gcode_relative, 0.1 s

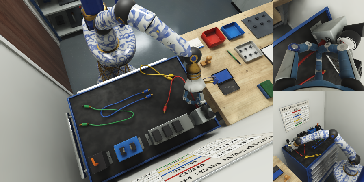R 693 268 54, 66 -2 -75, 37 -86 34, 3, tips 0 -10 135, 5 3 129, -10 7 135. Base. Camera 767 -82 786, -33 13 -94, 40 92 -1

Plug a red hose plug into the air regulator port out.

G91 G1 X0.0 Y0.0 Z0.0 A0.0 B0.0 C0.0 S0.0
